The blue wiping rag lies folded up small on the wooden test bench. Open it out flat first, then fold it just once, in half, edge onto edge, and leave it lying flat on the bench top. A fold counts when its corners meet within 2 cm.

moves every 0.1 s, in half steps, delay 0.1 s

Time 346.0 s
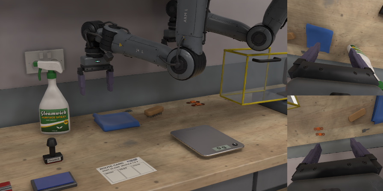C517 R538572628500600500412500453094e615540587 L462587557500600500412500453094e536549508

hold
R500502500 L500502500
Re503490497 Le503490500
Re504480495 Le504478498
Re505474494 Le504470498
Re505472494 Le506468499
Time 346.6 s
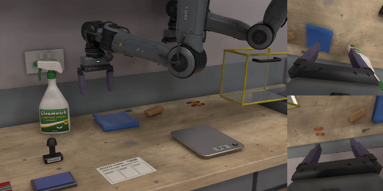C517 R538572628500600500412500453094e616537586 L462587557500600500412500453094e537545508

Re505472494 Le506468499
R500500500e504474495 L500500500e504472498
R500498500e503480497 L500498500e503480500
Re501490498 Le501488498
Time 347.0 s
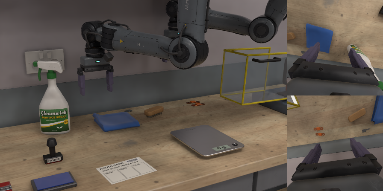C517 R538572628500600500411500453094e616531585 L462587557500600500412500453094e538539508

hold
R500500500
hold
hold
R501512498503500503487 L510510513500486500491
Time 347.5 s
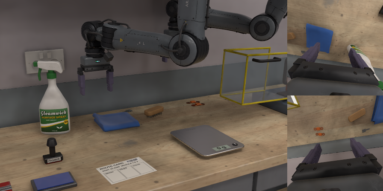C517 R538572628500600500412500453094e617531585 L462587557500600500412500453094e537539508

R503524500505500507474 L520518529500470500483
R506528499506500508500 L525522533500464500500
R504528498506500508461 L522520533500464500480
R503528500506500508500 L520518532500466500500
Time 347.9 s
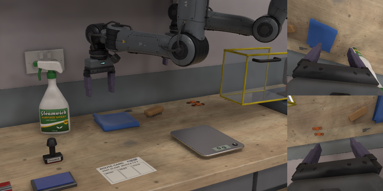C517 R539576628496600504412498453082e621533583 L466591563500600500424500435071e537539507

R503528500505500507468 L519516531500466500494
R503528500505500507500 L520516529500466500500
R504528498508498506485 L518516528500466500493
R504526498508498506500 L518516528500466500500
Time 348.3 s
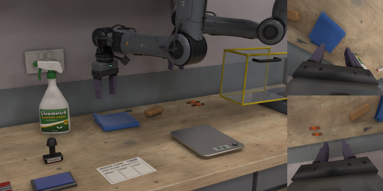C517 R539583628491599508412496453036e625535581 L470594570500600500444500417058e535539508

R503520500505500507500 L518514528500466500494
R501514498 L516514528500464500500
R500508500502500501500 L517516527500464500494
L518514528500466500500
